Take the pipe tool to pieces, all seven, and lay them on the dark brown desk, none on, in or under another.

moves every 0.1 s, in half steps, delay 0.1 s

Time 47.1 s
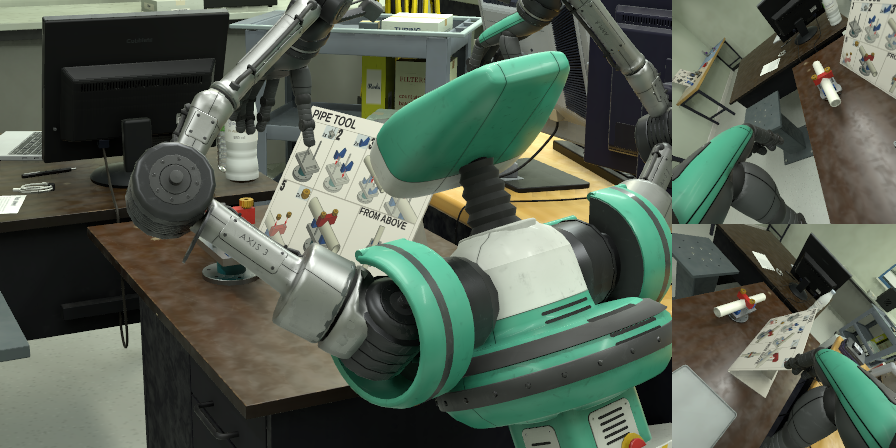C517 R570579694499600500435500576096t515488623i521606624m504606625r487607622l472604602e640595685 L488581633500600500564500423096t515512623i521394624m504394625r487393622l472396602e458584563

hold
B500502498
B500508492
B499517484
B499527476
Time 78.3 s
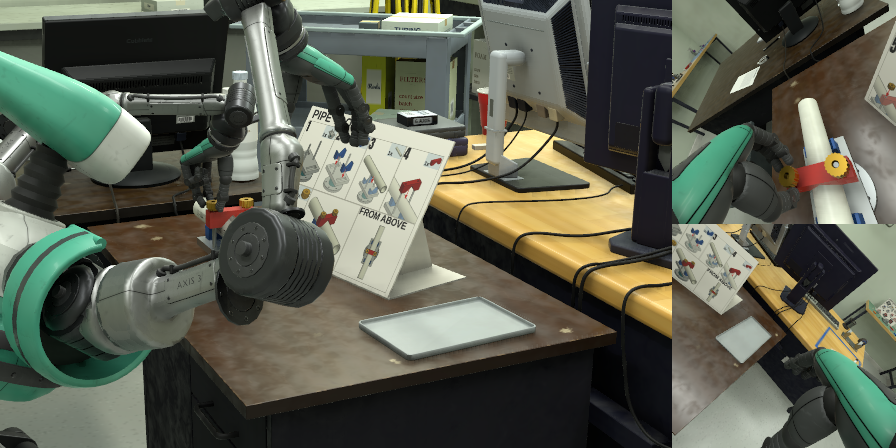C517 R499579604500600500577500564096t515488623i521606624m504606625r487607622l472604602e490595534 L451638743499600500566501425027t514474624i524432625m506433625r491460558l478460553e383593718

L500500500499574498500m501497500r499499505l501501503
L498498501500602500500r500500504l501501503
L498500501500618500500
L498500501500620500500r500500502l500500502
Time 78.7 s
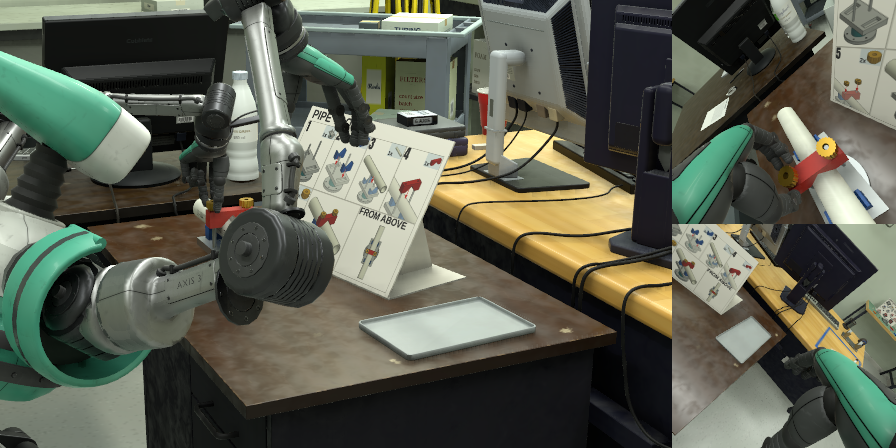C517 R499579604500600501577500564096t515488623i521606624m504606625r487607622l472604602e490595534 L451638743500600500526500404033t515477624i524430625m506430625r490460563l479461556e372593720

L498500501499620498500r500500502
L498498501499622498500l500500502
L498498501499622498500
L498500501499620498500
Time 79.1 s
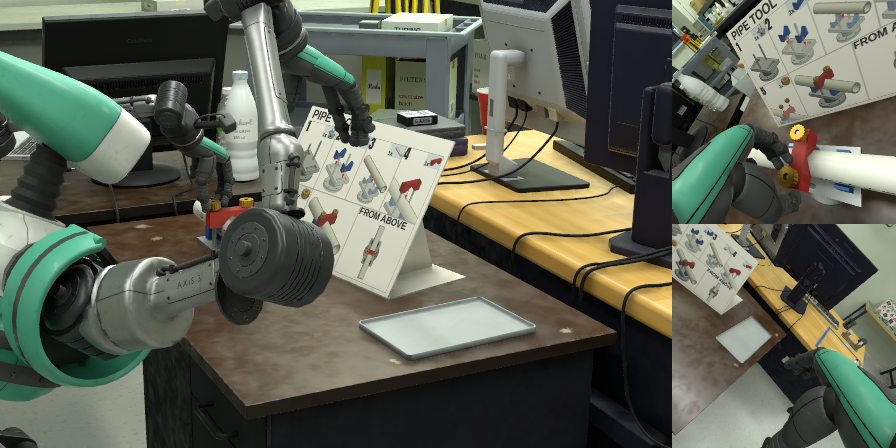C517 R499579604500600501577500564096t515488623i521606624m504606625r487607622l472604602e490595534 L451638742499600500446500416033t515477624i524430625m507429625r490460565l479461558e353602724

L498500501499618498500t500495500i499502500m500502500l500499500
L499500503499616498500t500498500m500501500e497522503
L499498503497618499500t500497500m500501500
L501498502497618499500l500500501
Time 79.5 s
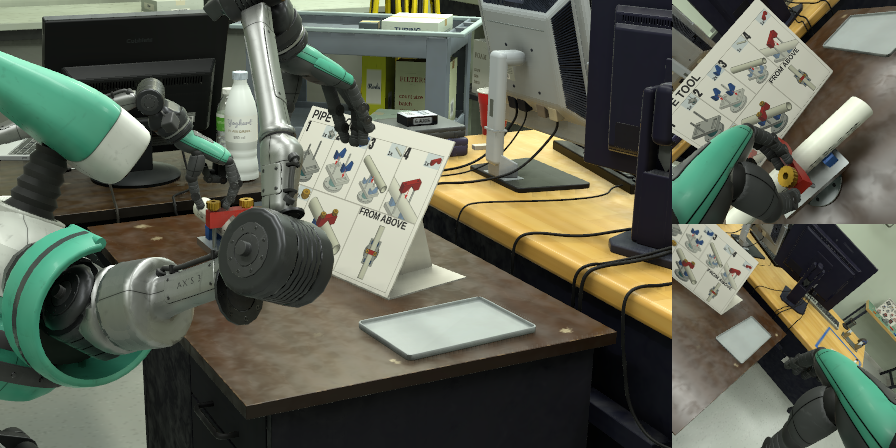C517 R499579604500600501577500564096t515488623i521606624m504606625r487607622l472604602e490595534 L451638742499600501402499481029t515474624i523431625m507431625r491460565l479461559e347609725

L501498502497602497500t500496500i500504500m500504500e559502509
L502500499497574497500t500496500
L500498500497526499500t500496500i501505500m500504500
L500498500498478501500t500497500i501500500m500504500
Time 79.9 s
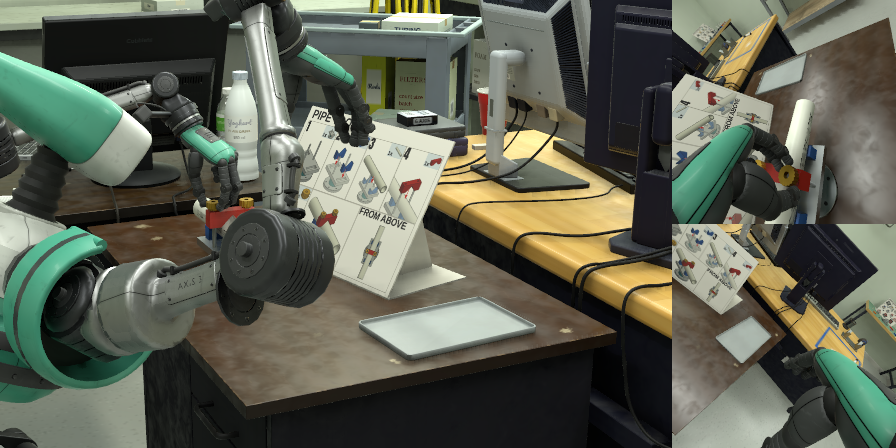C517 R499579604500600500577500564096t515488623i521606624m504606625r487607622l472604602e490595534 L450638743501600500412500548023t515472624i523434625m507433625r491460565l479461560e356610726

L498496501501432502500t500494498i500502499m500502499l500500499
L499498498501400502500t501488496i499506498m499504498r500499498l501500497e439492490
L500498496500386500500t502485495i498509497m499506497r500500497
L500496496501384497500t503484495i498510497m499507497
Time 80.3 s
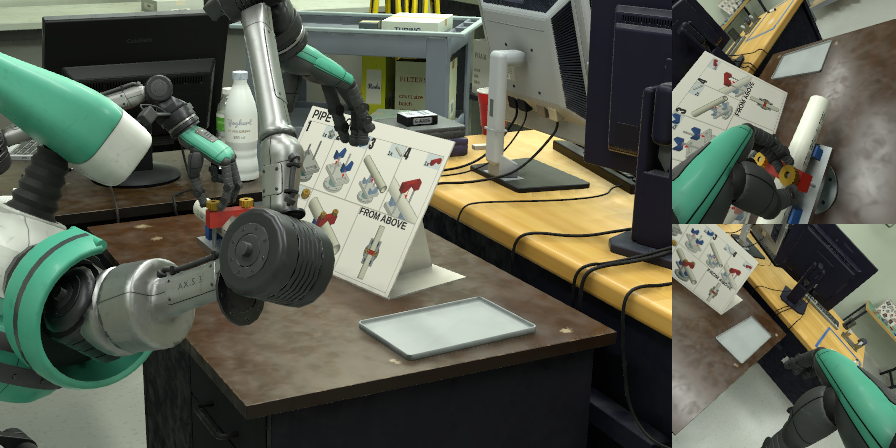C517 R499579604500600500577500564096t515488623i521606624m504606625r487607622l472604602e490595534 L450638743499600500401499514020t514470624i524435625m506435625r491460565l479461559e350609726

L501498497502384499500t504482494i498510497m500508497r500500497l501500497e497474493
L504498498502380499500i498510497r500500497
L504498498502378499500t505481494i498511497
L502498499502378499500r499500497l500500498
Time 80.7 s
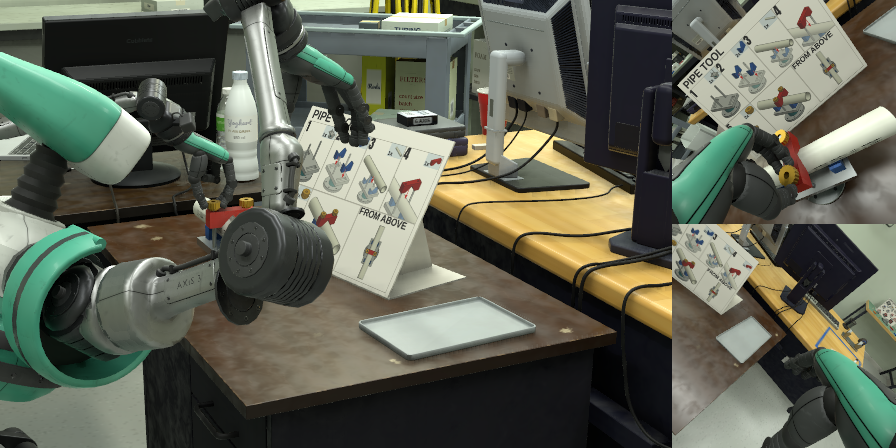C517 R499579604500600500577500564096t515488623i521606624m504606625r487607622l472604602e490595534 L451638743500600499422500438018t514469624i524436625m506437624r491460561l479461555e347605724

L502498499501378502500l500500498
L504498498501378502500
L504498498501378502500i499510497m500506498r500499498l500499498e612468481
L502500499499380503500t504482494i499509497e611470473
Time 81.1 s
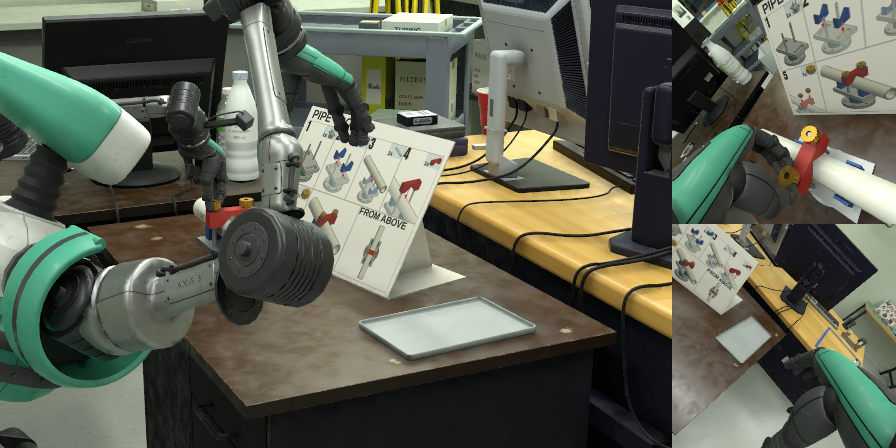C517 R499579604500600500577500564096t515488623i521606624m504606625r487607622l472604602e490595534 L451638743501600500493500400018t514470624i523436625m506437624r490460559l479461553e363598723

L502500499500396504500t502492498i499504499m500503499r500499500l500500499e597468466
L502500499502422504500t501500500i499500500m500501500r500501501l500501501e573472468
L500500500501468502500t500501500i500499500m500499500
L500500500498516501500t501502500i500498500m500499500
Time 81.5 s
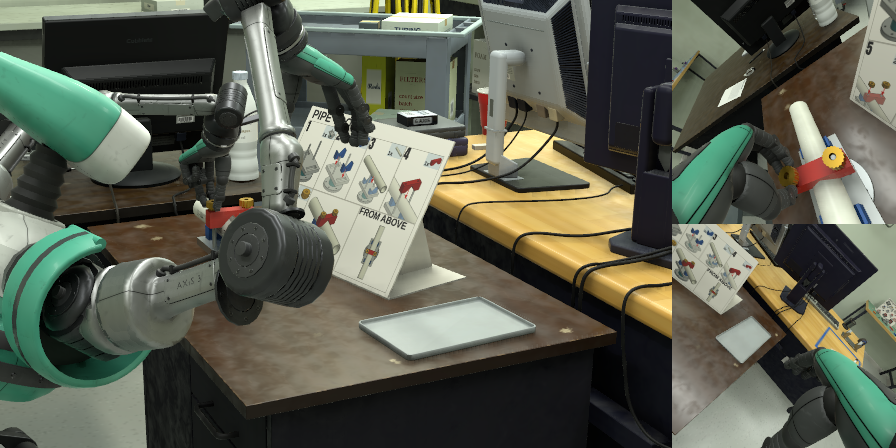C517 R499579604500600500577500564096t515488623i521606624m504606625r487607622l472604602e490595534 L451638743500600501560501420020t513470624i523436625m506436624r490460558l479460552e381592718

L500500500498564501500t501502500i500498500m500498500
L497498499498596501500t501503500i500496500m500496500e419504520
L497498497500614500500t501505500i500496500m500494500r500500502l501500502
L497498499500620500500r500499505l500499504e394542527
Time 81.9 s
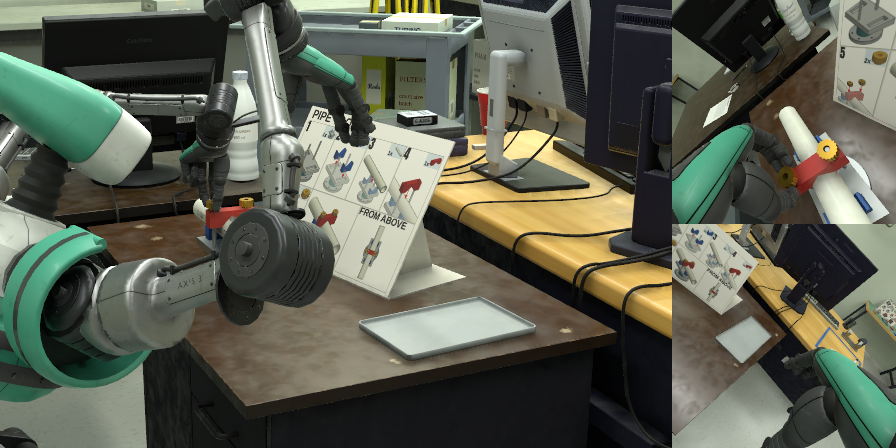C517 R499579604500600500577500564096t515488623i521606624m504606625r487607622l472604602e490595534 L451638743500600500530500405025t514473624i523433625m506434625r490461558l478461553e373592720

L497500499500622500500i500498500l500500504
L498500501500622500500l500500503
L498498501499620498500r500500502l501501503
L498500501497620499500t501499500r500500503e442538502
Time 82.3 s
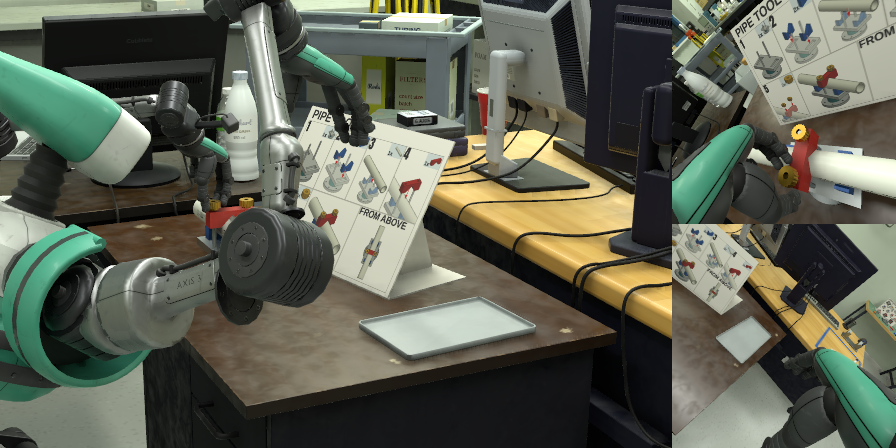C517 R499579604500600501577500564096t515488623i521606624m504606625r487607622l472604602e490595534 L451638742499600500450500414033t514477624i523430625m506429625r490460563l478461557e354601724

L498500501497620499500t501497500i500501500
L499498503499618498500t501500500i500499500
L499500503497616497500t500499500i501500500
L501500502497618499500t500494499i500503500m500503500r500500499l500499499
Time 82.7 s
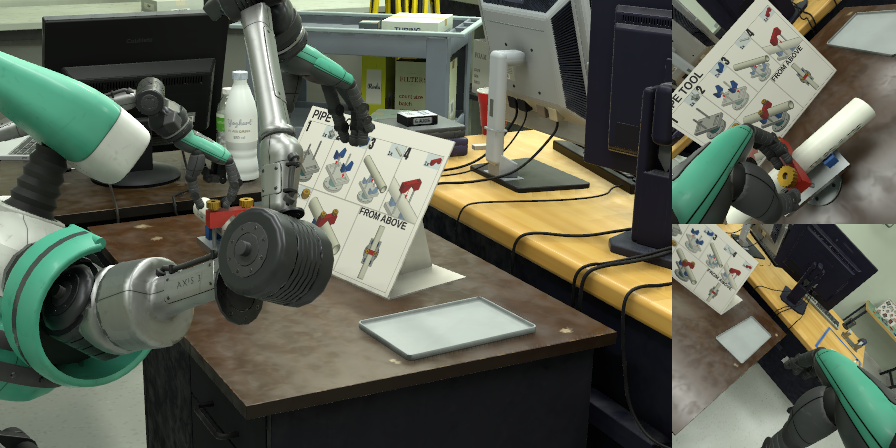C517 R499579604500600501577500564096t515488623i521606624m504606625r487607622l472604602e490595534 L450637742499600501401499488032t515476624i523429625m506429625r490460566l479461559e348609725

L500500500497606499500t500499500i500502500m500501500r499500500l500499500e559502509
L502498499497582499500t500497500i500504500m500507500
L500498500497550499500t500498501i500504500m500504501r500500501l500500501
hold
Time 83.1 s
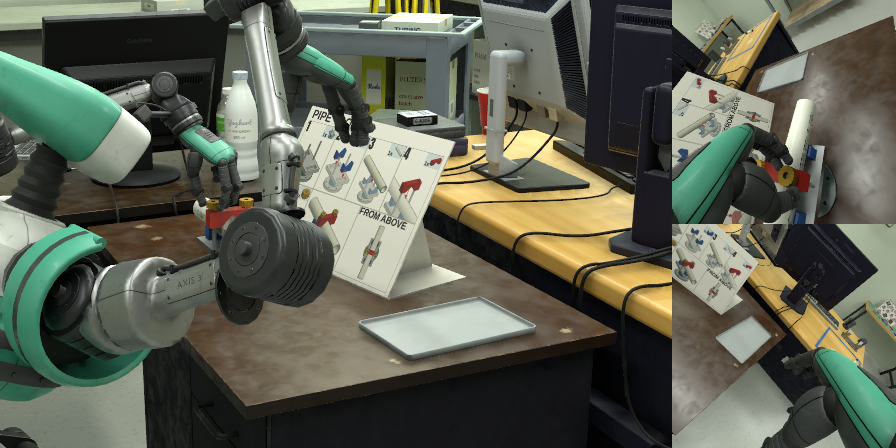C517 R499579604500600500577500564096t515488623i521606624m504606625r487607622l472604602e490594534 L450638743500600500412500547027t515473624i524432625m506431625r490460566l479460559e356609726

Lt500497500i500504500m500504500
Lt500497499i500501500m500502499
Lt501489497i499505499m500505498r500500497l500500498
L500500500500496500500t502482494i499508497m500508496
L500500500500478500500t502480493i499509497m500509496r500500497l501500497
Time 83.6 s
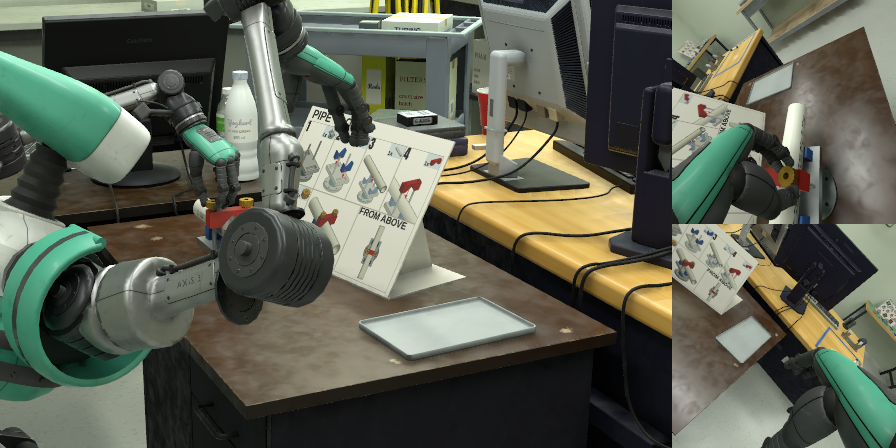C517 R499579604500600500577500564096t515488623i521606624m504606625r487607622l472604602e490595534 L450638743500600500416500555020t515470624i524436625m506436625r490460566l479461559e358609727

L502498499500452500500i499510497m500510496r500500497l501499497
L502498499500418500500t501487496i499506498m500507498r500500497
L501498497500394500500r500500497l500500498e440488487
L499496498502384499500t501486496r500500497l500500498
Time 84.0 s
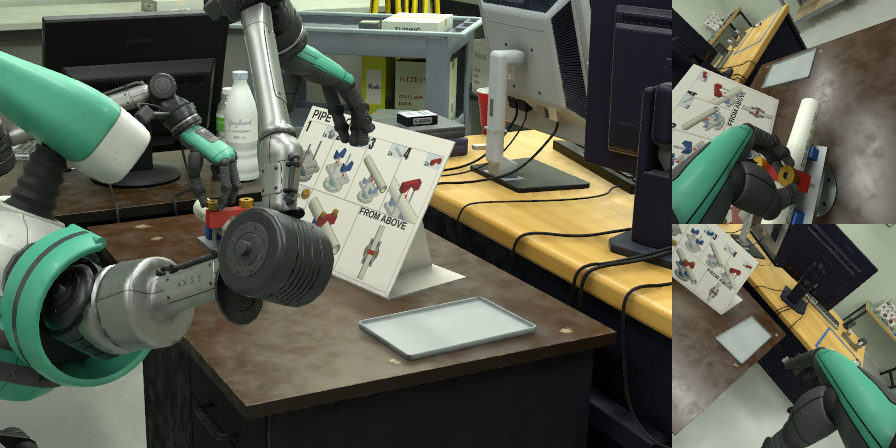C517 R499579604500600500577500564096t515488623i521606624m504606625r487607622l472604602e490595534 L451638743500600500404500527018t515469624i524437625m506437625r490460562l479460556e352610726

L501496497500384500500t502482494i498508498m499508497l500500498
L502498499500382500500t502480493m499510496r500499497l500499498
L502498499500380500500l500499498
L500498500502378499500l500499498
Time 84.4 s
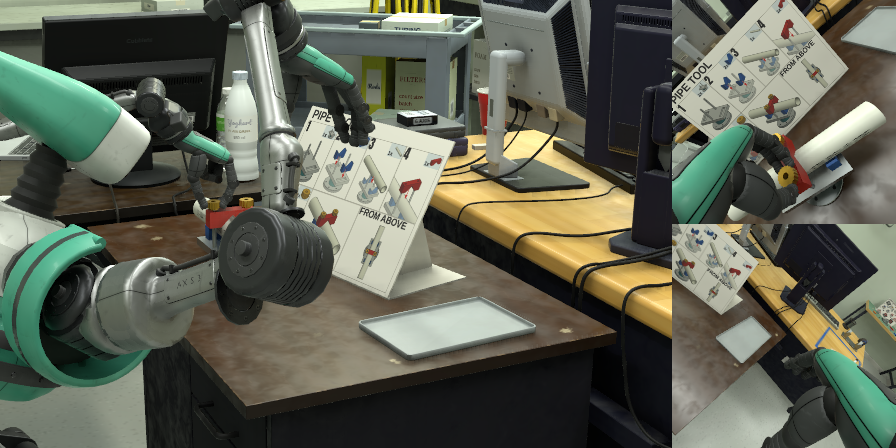C517 R499579604500600500577500564096t515488623i521606624m504606625r487607622l472604602e490595534 L451638742500600499413499450018t515469624i524437625m506437625r490460559l479460553e347606724

L500498500501378502500i499509497r499499498
L503498501501378502500
L503500501501378502500e608456483
L501498502501378502500t503480494m500509497r500498499
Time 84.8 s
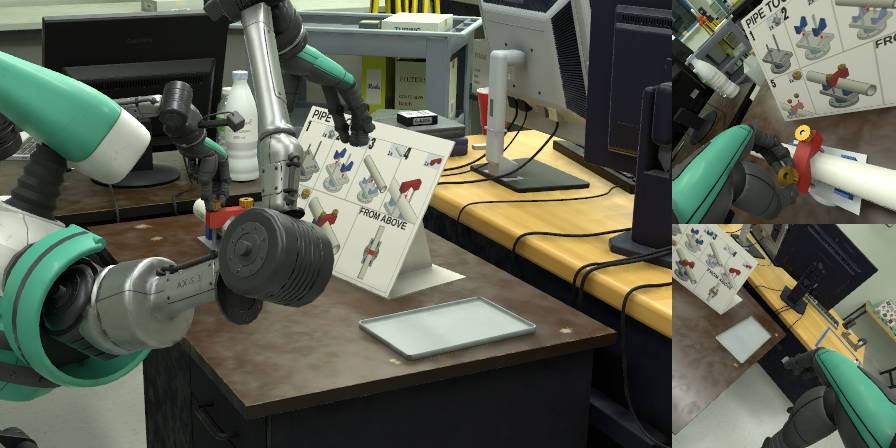C517 R499579604500600500577500564096t515488623i521606624m504606625r487607622l472604602e490595534 L451638743501600500478500402018t515470624i524437625m506437625r490458556l478459551e360600724

L500498500499382503500t503485496i499506499m500507498r500499500e607470470
L500500500499402503500t501495498i499502499m500502499e589476469
L499498498499432503500t500500499i500499500m500500499r500501500
L499498498499482503500t500501500m500499500
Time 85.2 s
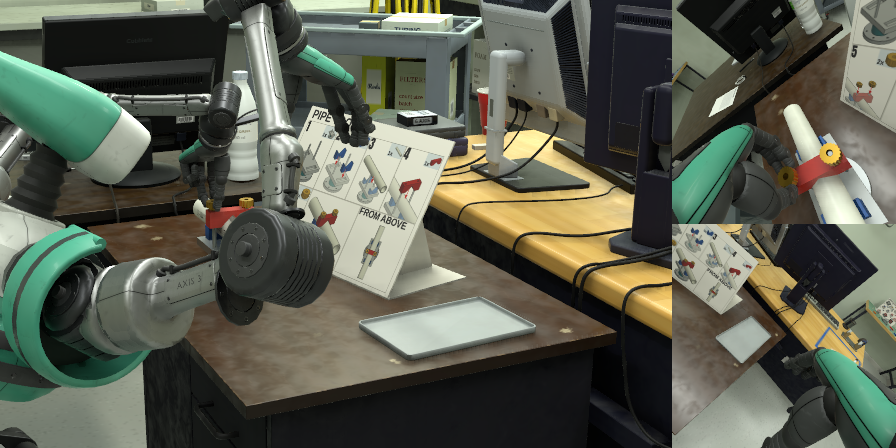C517 R499579604500600500577500564096t515488623i521606624m504606625r487607622l472604602e490595534 L451637743501600501553500415018t514470624i524438625m506437625r490457556l478459551e379593719

L499500498499530503500t501501500i500498500m500499500e479494503
L497500499498576501500t501502500i500498500m500498500
L497500499498604501500t501505500i500495500m500495500r500500501l500500501
L497500499500618500500i500495500m500494500r500501504l500500503
